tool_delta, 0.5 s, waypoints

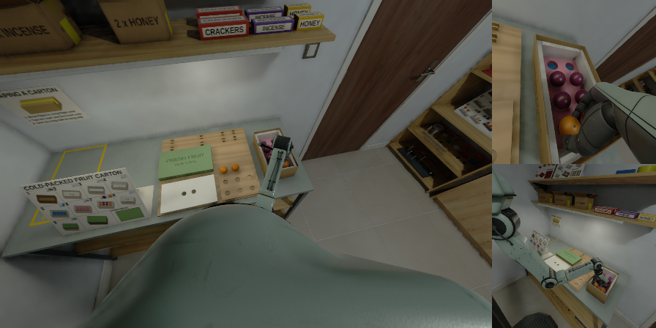R 168 799 513, -14 97 -22, 50 26 83, 25, tips 19 26 149, 20 86 150, 8 54 76, -13 52 68. Base. Head -12 57. Camera 890, 0 84 54, 100 0 0

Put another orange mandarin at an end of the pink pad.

R502501506500500500485t501508499i501492499m500500500r500500500 B499500500 E499500
